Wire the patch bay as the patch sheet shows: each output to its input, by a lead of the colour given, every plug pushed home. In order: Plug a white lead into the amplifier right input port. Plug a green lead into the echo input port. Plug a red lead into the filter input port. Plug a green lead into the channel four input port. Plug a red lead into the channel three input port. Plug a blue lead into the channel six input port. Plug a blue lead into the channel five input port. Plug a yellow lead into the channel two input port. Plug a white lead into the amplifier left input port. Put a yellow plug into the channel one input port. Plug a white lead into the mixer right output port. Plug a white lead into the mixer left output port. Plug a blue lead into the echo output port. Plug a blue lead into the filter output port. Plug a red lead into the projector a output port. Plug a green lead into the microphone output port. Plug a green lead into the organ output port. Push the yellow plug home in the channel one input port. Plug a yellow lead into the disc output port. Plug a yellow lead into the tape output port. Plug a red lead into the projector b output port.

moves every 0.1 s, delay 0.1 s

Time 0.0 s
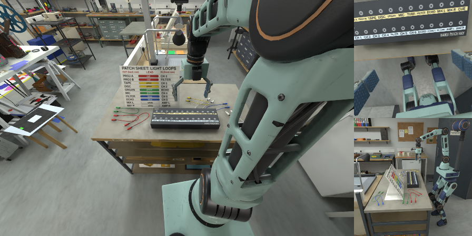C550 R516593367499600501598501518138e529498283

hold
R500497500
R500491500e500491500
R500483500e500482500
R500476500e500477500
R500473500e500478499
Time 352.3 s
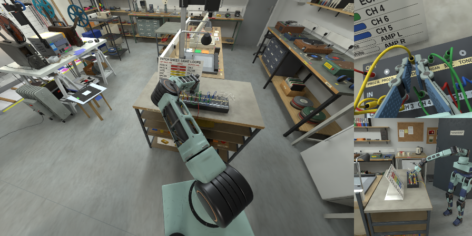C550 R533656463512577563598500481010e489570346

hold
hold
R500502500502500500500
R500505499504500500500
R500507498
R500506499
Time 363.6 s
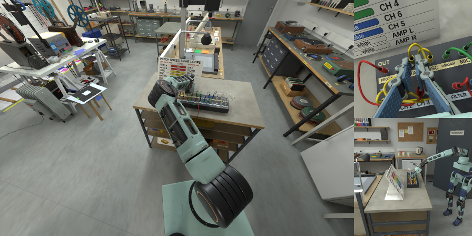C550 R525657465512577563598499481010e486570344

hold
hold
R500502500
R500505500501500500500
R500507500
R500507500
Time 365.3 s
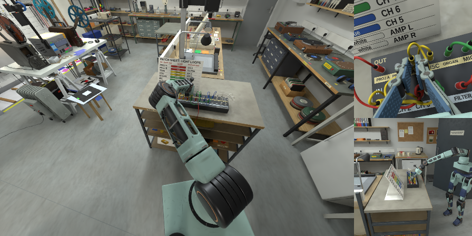C549 R525661466513575565598499481010e486573346

R500506500
R501501500
R501500500
R501500500499500500515
R501500500500500500511
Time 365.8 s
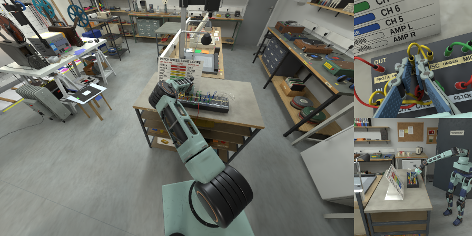C550 R525661465513576564598499481010e487573345

hold
R499500500
R499499499
R498491493
R497482486
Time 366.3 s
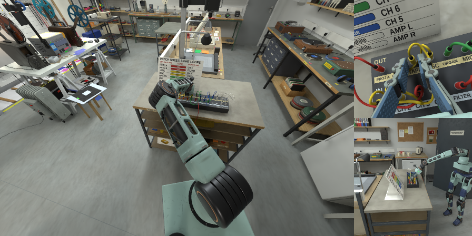C550 R525661464513576564598499481021e486571344

R495472479
R494467473
R493464467
R493462464
R492460463
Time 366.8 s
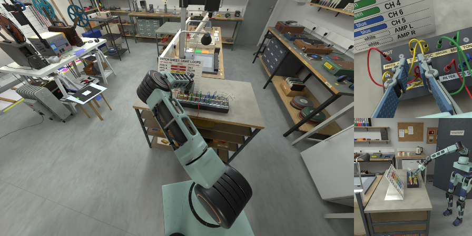C550 R522645450512576564598500482021e478550332

R492460462
R493459461e488466462
R494462464
R496477478
R499493493
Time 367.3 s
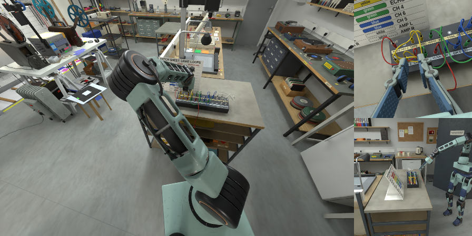C549 R518624431512576564598500482021e474533314

hold
R500501501499500500500
hold
R500500500
R499502496500500500515
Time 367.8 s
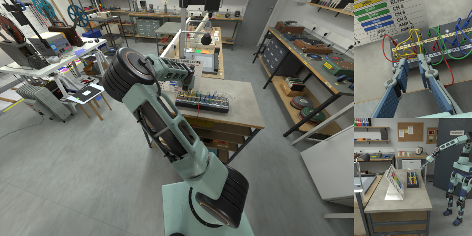C550 R518623430512576563598500481021e474534314

R498511478498500500500
R498522458496500501500
R499529452495500501500
R500532454495500501500e499493489
R502536461495500500500e494503496
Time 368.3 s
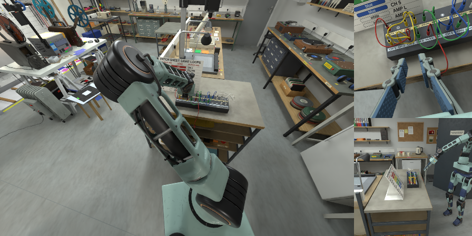C550 R517633413512580559598500481036e474528307

R505540467495500500500e489514504
R510545474496500499500e482528512
R513548481497500499500e478540517
R515552487497500498500e479550522
R517554493498500498500e483556524
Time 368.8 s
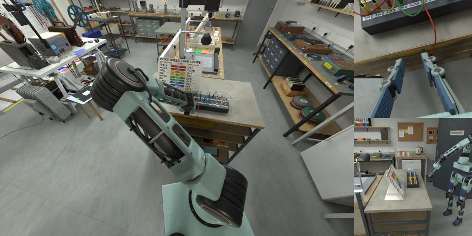C550 R522657399513583554598497482036e464545314

R518555496498500498500e487560523
R518555496498500498500e490561520
R516553498499500498500e497557518
R515553499e499555515
R514549503499500499500e504550513
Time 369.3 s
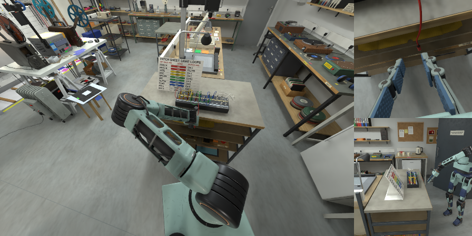C550 R531686397516584551598493482036e461577324

R514547505499500498500
R510540511
R507532513e511528510
R503517510e506515505
Re501505500
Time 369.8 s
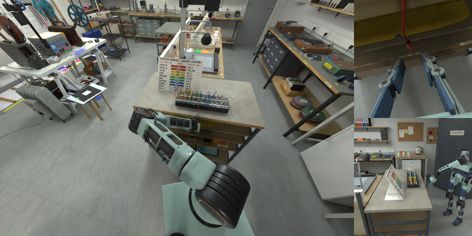C550 R537708401517585550598491482036e465595330

hold
hold
R502501509500500500488
R504502518
R505502519
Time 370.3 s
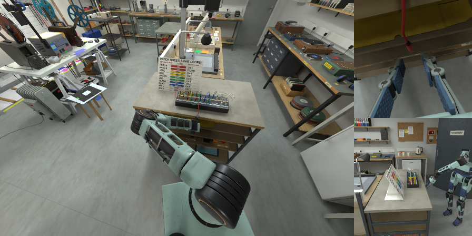C550 R538708404517584551598491482035e468594333

R504501515
R502500509
hold
hold
R500500499500500500475
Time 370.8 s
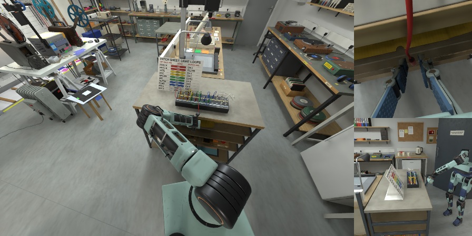C550 R539709410517585551598491482024e471593335

hold
R500500500
hold
hold
hold
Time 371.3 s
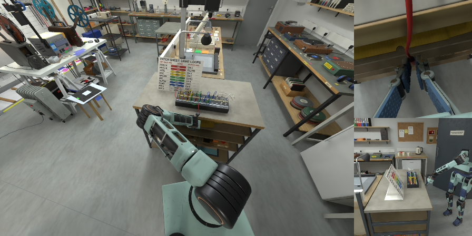C550 R539709410517585551598491482011e471593335

hold
hold
R500484493507500502500e485508485
R499466488514500504500e475510475
R499451490513500504500e478495479
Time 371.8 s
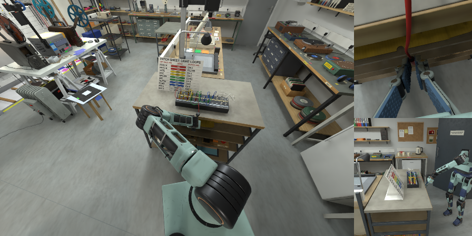C550 R539705407516582556598494481010e465595330

R500445494508500502500e486476487
R500442496504500501500e493459493
R498440497e496450493
R497439500e499445491
R495439504e502443488
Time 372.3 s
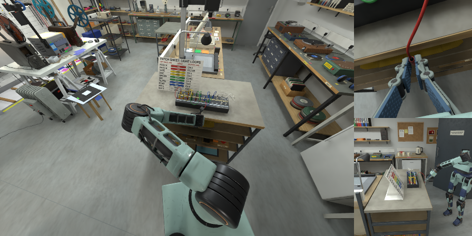C550 R538674405513575564598499481010e461574324

R492440509e505442485
R489441513500500500500e508443483
R486444519e512447482
R485448524e515452483
R484453530500500500500e516462488
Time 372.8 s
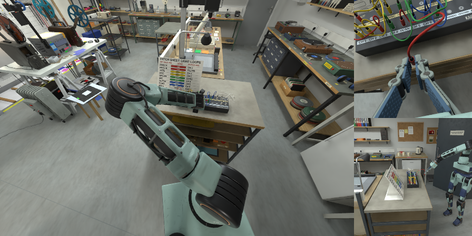C550 R532643412513576564598499481010e466544315

R483458535e515475495
R485467542e511490505
R485475548e507506514
R486484553e505519523
R486489556e506527528
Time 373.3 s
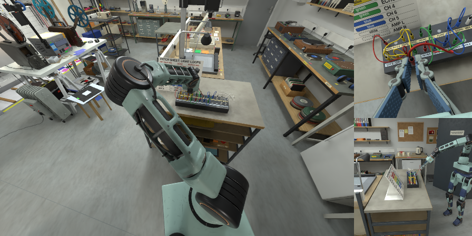C550 R524624433513576564598499481010e472542320

R486494557e509531531
R487499553e512532531
R489507545
R492516535
R495526525502499501500
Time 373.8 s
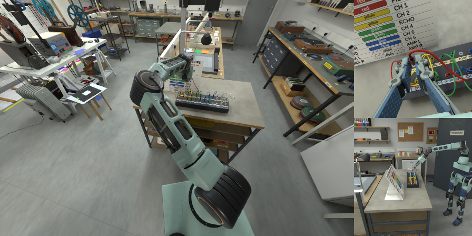C550 R517624461514576563598499481010e478560336

R497534516
R499539508
R500540502
R500538500
R500535499
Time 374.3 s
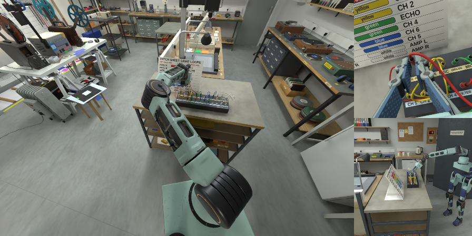C550 R516643467513575565598500481010e480570341

R500532499
R499529498
R499517499
hold
hold
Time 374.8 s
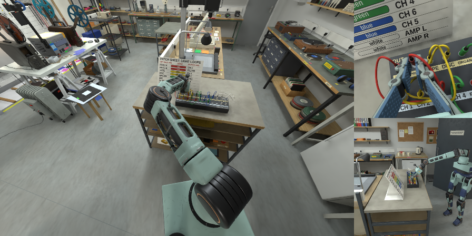C550 R516656467513575565598500481010e481576342

hold
R500502500
R500505501499500500500
R500508501
R501507501
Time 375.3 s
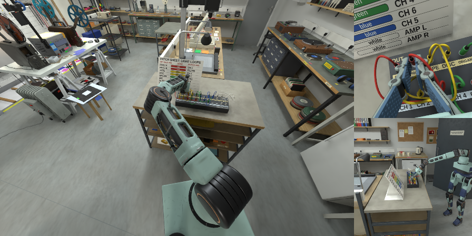C550 R516658467513576564598500481010e481577343

R500504500
hold
hold
R500507500
R500512501
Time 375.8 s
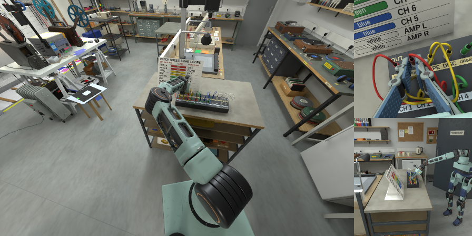C549 R516659467512576564598500481010e481578343

R500515501
R500516500
R500516500
hold
hold
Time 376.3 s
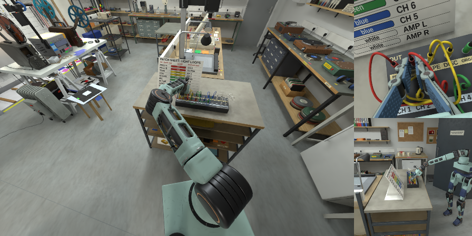C549 R516661468513574566598499481010e481580344

R499506500
R500501500
R500500500
R500500500499500500514
R500500500500500500511
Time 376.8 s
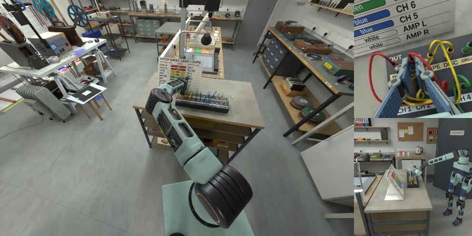C550 R516661467513576564598499481013e482579343

hold
hold
R499499499
R498491493
R497482486
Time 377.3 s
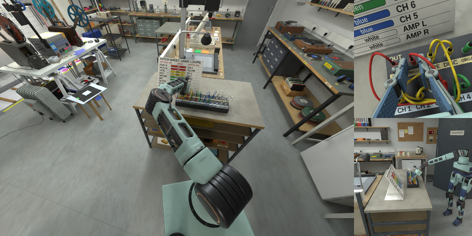C550 R516660466513576564598499481021e480577342

R495473477
R494468471
R492463466
R492460463e479463468
R492459462e481465466
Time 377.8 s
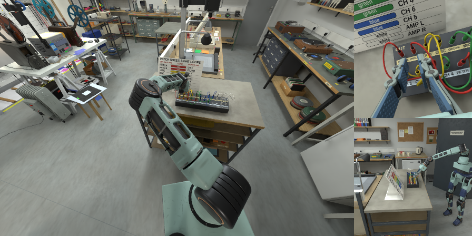C550 R512642450512575565598500482021e471558329

R493459462e484466464
R493460462
R494463465
R496478479
R499493493
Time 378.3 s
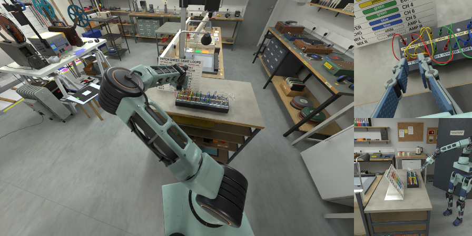C549 R509623433512575565598500482022e465542312

hold
hold
R502493484
R504487469500500500540
R504484462500500500540
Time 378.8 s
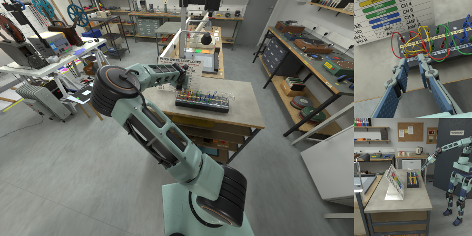C550 R510620426512575564598500482023e465537306

R504485463499500500540
R504486463499500500540
R505486463500501500540e500483467
R505486462500501500540
R504487466499500499540
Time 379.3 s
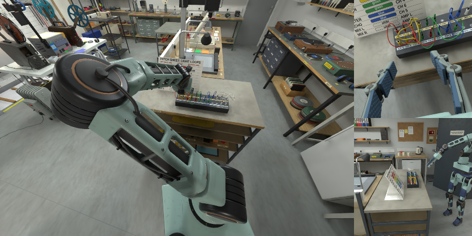C550 R512613406512575565598500481087e466526288

R503492478499500500540
R502498493499500500537
hold
hold
hold
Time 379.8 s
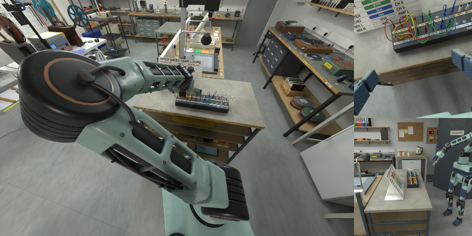C550 R513611400512576564598499482138e467524283

hold
R500500500
hold
hold
hold
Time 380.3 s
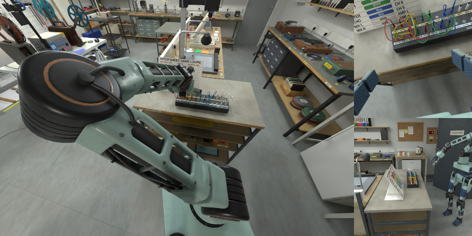C550 R513611400512576564598499482138e466524283

hold
hold
hold
hold
hold
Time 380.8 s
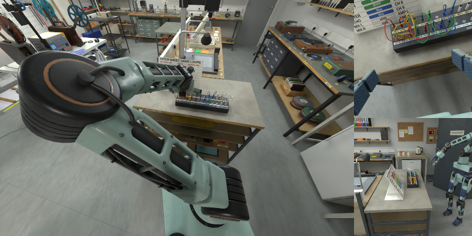C550 R513611400512576564598499482138e466524283

done
